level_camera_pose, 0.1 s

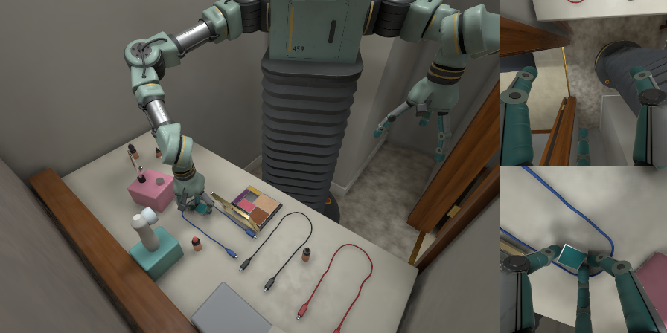R -193 635 506, 2 100 6, -87 -1 50, 34, tips 0 -47 147, 12 7 147, -12 7 147. L 396 392 515, 0 100 0, -97 0 22, 142, tips 0 82 147, 71 -41 147, -71 -41 147. Base. Camera 652, -2 68 73, 100 3 0
R452659377502600506413499550034t500500500i500500500m500500500 L599598379500600500403500522142t500500500i500500500m500500500 B500500500

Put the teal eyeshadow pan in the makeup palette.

R451659377500600500412500547034i500500499m500500499
